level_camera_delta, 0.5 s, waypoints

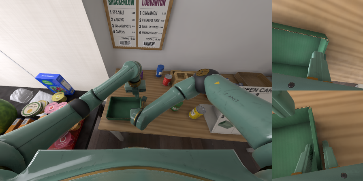R 31 564 249, 5 82 57, 100 -5 -2, 22. L 8 489 301, 12 99 -10, 99 -12 -1, 0. Base. Head 0 54. Camera 590, 0 81 58, 100 0 0

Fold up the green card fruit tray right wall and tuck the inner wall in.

R499481499494500503504 L429489502500500500540 B499500500
